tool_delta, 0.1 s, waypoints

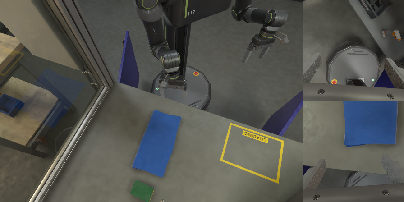R 35 804 435, 6 94 -33, -96 15 26, 98. L 459 813 649, -17 95 -27, -89 -27 -38, 110. Camera 1666, -8 88 46, 100 9 0

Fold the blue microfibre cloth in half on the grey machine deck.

done
